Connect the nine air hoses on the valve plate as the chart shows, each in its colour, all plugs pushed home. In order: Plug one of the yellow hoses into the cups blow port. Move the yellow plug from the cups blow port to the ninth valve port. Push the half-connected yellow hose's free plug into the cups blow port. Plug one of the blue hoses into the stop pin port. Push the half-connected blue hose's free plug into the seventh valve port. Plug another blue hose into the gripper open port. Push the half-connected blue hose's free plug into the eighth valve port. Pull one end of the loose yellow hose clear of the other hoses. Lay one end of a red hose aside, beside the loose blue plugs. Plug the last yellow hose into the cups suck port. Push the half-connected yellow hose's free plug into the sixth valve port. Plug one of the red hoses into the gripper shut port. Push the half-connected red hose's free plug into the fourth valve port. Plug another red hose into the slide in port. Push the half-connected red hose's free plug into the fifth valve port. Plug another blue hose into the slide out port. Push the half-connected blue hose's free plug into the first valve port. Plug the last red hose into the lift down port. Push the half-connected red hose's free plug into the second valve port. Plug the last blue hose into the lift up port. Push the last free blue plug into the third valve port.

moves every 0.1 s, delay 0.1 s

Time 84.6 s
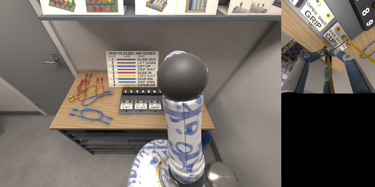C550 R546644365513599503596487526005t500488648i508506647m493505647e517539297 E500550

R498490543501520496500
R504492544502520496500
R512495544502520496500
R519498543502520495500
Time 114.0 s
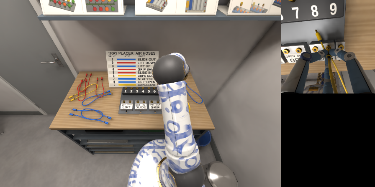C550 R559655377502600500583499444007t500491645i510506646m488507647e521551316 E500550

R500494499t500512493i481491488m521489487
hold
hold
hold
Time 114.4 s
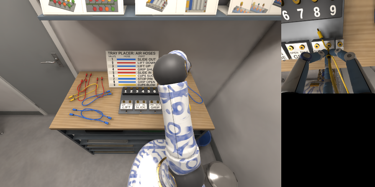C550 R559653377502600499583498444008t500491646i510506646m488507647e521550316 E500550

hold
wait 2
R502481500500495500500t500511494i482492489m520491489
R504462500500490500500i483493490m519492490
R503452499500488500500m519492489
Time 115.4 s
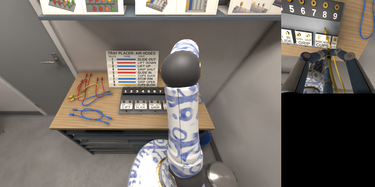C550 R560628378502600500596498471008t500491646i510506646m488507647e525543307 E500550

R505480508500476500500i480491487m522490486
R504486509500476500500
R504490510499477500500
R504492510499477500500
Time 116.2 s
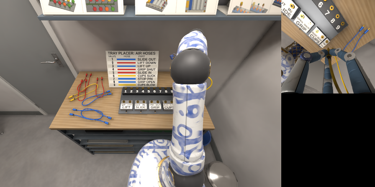C550 R563618387501600500592499540008t500491646i510506646m488507647e532545311 E500550

R503495511501476500500
R503495510501476500500
R504495510500477500500t500513493i481489488m521488487
R504496508500482500500
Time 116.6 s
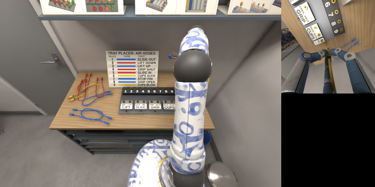C550 R564616391501600501572499569008t500491646i510506646m487507647e535547314 E500550

R502498506500487500500
R501499503500493500500t500511494i484490490m518490489
Rt500509495i486492492m516491491
hold
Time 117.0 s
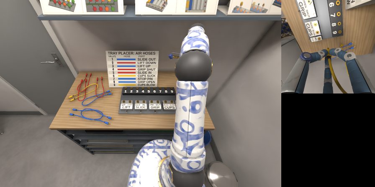C550 R564616393500600501563499577008t500491646i510506646m487507647e536548316 E500550

R500499499501500500500
hold
R500500500
hold
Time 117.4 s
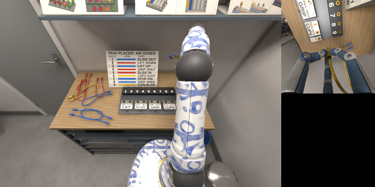C550 R564616393500600502563498577008t500491646i511506647m487507647e536547315 E500550

R500501488t500508496i487493493m515492492
R500503468i488493493m514493492
R499514466e493483476
R498530483i486492492m516492492
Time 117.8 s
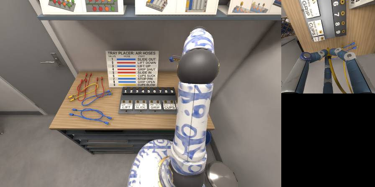C550 R564618384500600502563498577008t500491646i511506647m487507647e534542308 E500550

R496540507t500509495i485492491m517491490
R496540524499501500500t500510495
R496536533500502500500
R496534539500503500500t500509495
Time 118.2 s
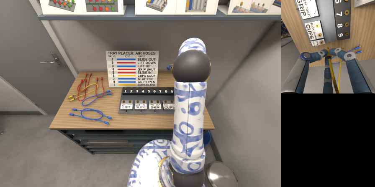C550 R562635391500600501564499576008t500491646i511506647m487507647e533549317 E500550

R496533541501504500500
R496533541501504500500
R497528535501504500500
R498521528501503500500
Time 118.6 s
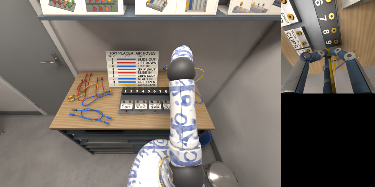C550 R561648407500600500569500573008t500491646i511506647m487506647e535565332 E500550

R499512517
R500505508
Rt500507496i487493492m514493492
Rt500506497i489494494m512495494
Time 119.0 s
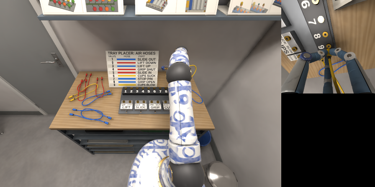C550 R561652412500600501569499572008t500491646i511506647m487507647e536571335 E500550

hold
Ri489495494
hold
R500499500
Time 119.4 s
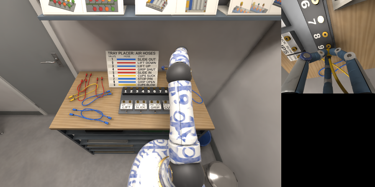C550 R561652412500600501569499572008t500490646i511506647m487507647e536571335 E500550

hold
hold
R500499500
hold
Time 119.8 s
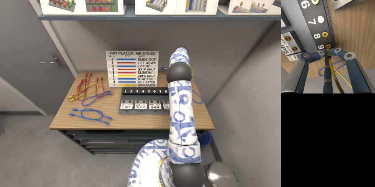C550 R561651412500600501569499572008t500490646i511506647m487507647e536570335 E500550

hold
hold
R502507500500501500500
R504514499501501499500
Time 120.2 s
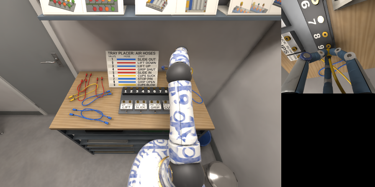C550 R561652412500600501570499572008t500490646i511506647m487507647e537571335 E500550

R504512499
Ri488494493m513494493
Ri489495494
hold
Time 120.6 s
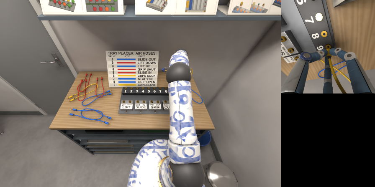C550 R562655411501600502570498571008t500490646i511506647m487507647e536571335 E500550

hold
Rm512495494
hold
R499501500
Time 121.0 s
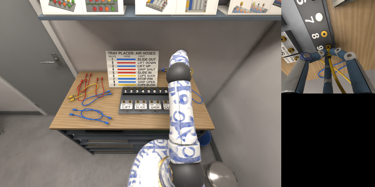C550 R562655411501600502570498571009t500490646i511506647m487507647e536571335 E500550

R497505499
R496507499
hold
R499501500
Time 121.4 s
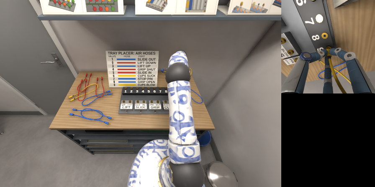C550 R561657411501600502570498571009t500490646i511506647m487507647e536572335 E500550

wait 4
R500500499
hold
hold
R500500500
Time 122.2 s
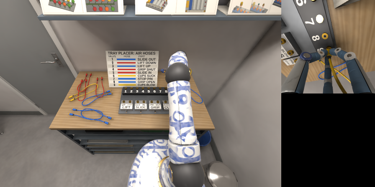C550 R561658411501600502570498571009t500490646i511506647m487507647e535571335 E500550

hold
hold
R501501500
R503503500
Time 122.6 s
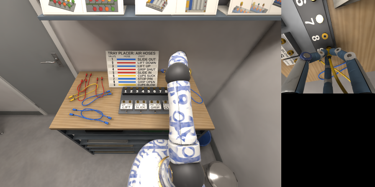C550 R561658411501600502570498571009t500490646i511506647m487507647e536572336 E500550

R503504499t500505498i488495494
R503504499
R502504499
R503504500
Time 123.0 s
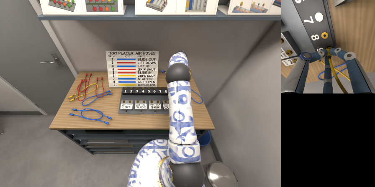C550 R562659411501600502570498571009t500490646i511506647m487507647e536572336 E500550

R500500500t500507497i486494492m514493492
R500500500i485493491m515493491
hold
Rm515493492
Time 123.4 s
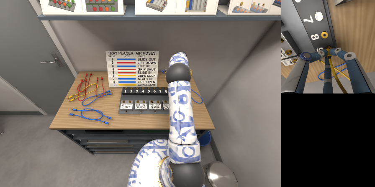C550 R562659411501600502570498571008t500490646i511506646m487507647e536572336 E500550

hold
hold
R502491500t500508496m516493491
R502483500t500507496i486494492m515493492
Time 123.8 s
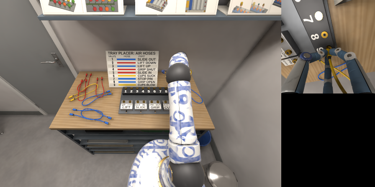C550 R562659411501600502570498571008t500490646i511506646m487507647e537572336 E500550

R501486500t500505498i488495494m513495494
hold
hold
Rt500506497m513494493
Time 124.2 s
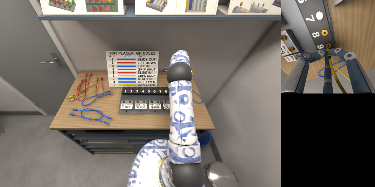C550 R563655411501600502570498571009t500490646i511506647m487507647e537571335 E500550

hold
hold
hold
R497505500
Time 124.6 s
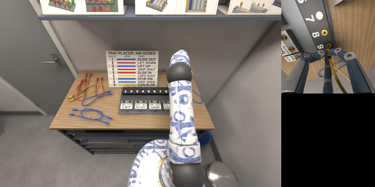C550 R563655411501600502570498571009t500490646i511506647m487507647e537571335 E500550

R494510501
R495508501
R498503500
hold
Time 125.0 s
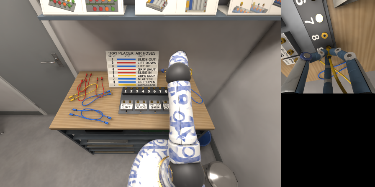C550 R561658411501600502570498571009t500490646i511506647m487507647e536572335 E500550

hold
hold
R501502500
R502503499
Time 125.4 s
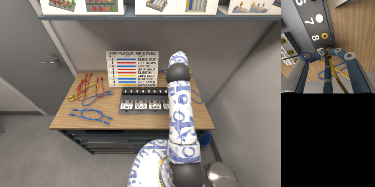C550 R561658411501600502570498571009t500490646i511506647m487507647e536572336 E500550

R502504499
R502504499
R502504499
R502505499
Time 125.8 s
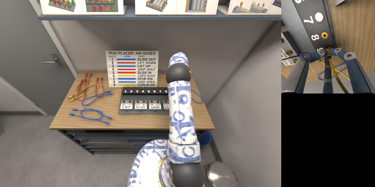C550 R562659411501600502570498571008t500490646i511506647m487507647e536572336 E500550

R500500500i487494492m514494492
R500499500t501506497i486493492m515493492
hold
hold
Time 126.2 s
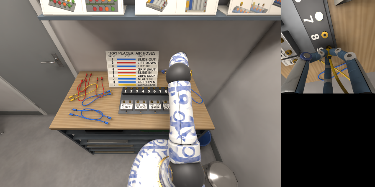C550 R562659411501600502570498571008t500490646i511506646m487507647e536572336 E500550

hold
hold
Rt501505498i488495494m513495493
R501499500
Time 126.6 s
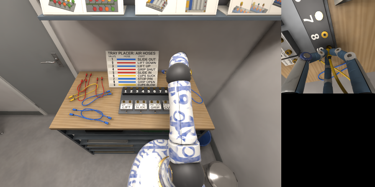C550 R562659411501600502570498571008t500490646i511506646m487507647e536572336 E500550

R502492500
R502485500
R501487499
hold
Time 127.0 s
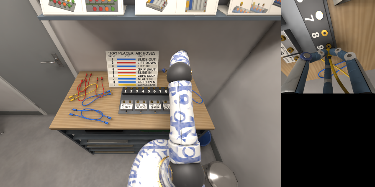C550 R563655411501600502570498571009t500490646i511506647m487507647e537570335 E500550

R500499500
hold
hold
hold
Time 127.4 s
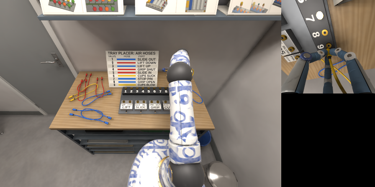C550 R563655411501600502570498571009t500490646i511506647m487507647e537570335 E500550

hold
hold
hold
R500500500503500495500
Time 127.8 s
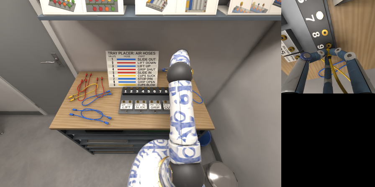C550 R563655411501600502570498571009t500490646i511506647m487507647e537570335 E500550

R499500500506500489500
R498499499507500486500
R498499499507501487500t501507496i486493492m515493492
R500499499504500492500t501508496i485492491m517493491
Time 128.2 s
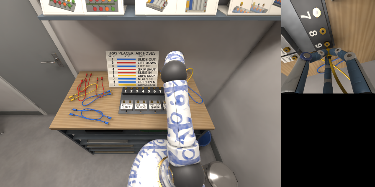C550 R563655411518598511569480570009t500490646i511506647m487507647e528566331 E500550

R500499499502500497500t501509496i484492491
Rt501507497i486493492m515494492
Rt501505498i488495494m513495494
hold
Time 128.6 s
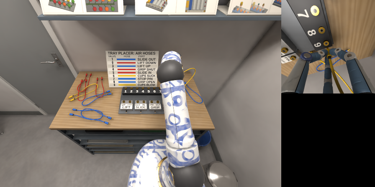C550 R563655411520597513568477570008t500490646i511506647m487507647e526565330 E500550

Rt501505497
Rt501505497m513494493
hold
R500500500
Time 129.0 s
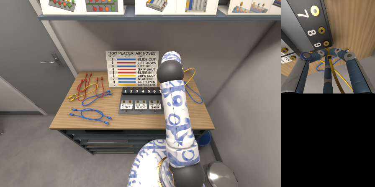C550 R563655411520597513568477570009t500490646i511506647m487507647e526565330 E500550

R500502501
hold
R500501501
hold
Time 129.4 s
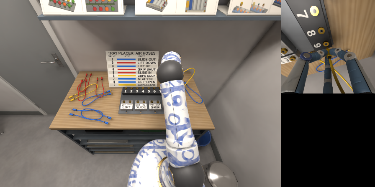C550 R563656411520597513568477570009t500490646i511506647m487507647e526565331 E500550

hold
R495504499
R491507498
hold
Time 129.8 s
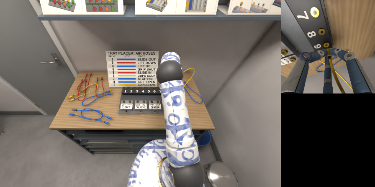C550 R561657411520597513568477570009t500490646i511506647m487507647e525566331 E500550

hold
R500500500
hold
hold
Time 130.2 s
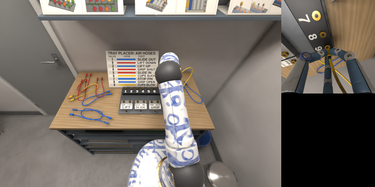C550 R560658411520597513568477570009t500490646i511506647m487507647e525566331 E500550

hold
R501500499
R502502500
R503504500
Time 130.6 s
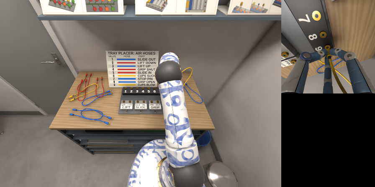C550 R561658410520597513568477570009t500490646i511506647m487507647e525566331 E500550

R503504500
R503503500
R502503500
R502503500
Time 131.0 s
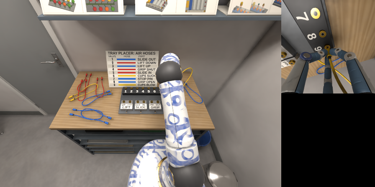C550 R562659411520597513568477570009t500490646i511506647m487507647e526567332 E500550

R501503500
R500503500
hold
R499502500t501506497i486493492m515494492
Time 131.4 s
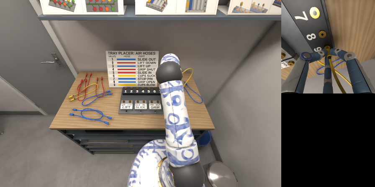C550 R562660411520597513568477570009t500490646i511506647m487507647e526567332 E500550

Rt501507497i485493491m516493491
Rt501508496i484492490m517493490
Rt501508496
Rt501508497i484492491
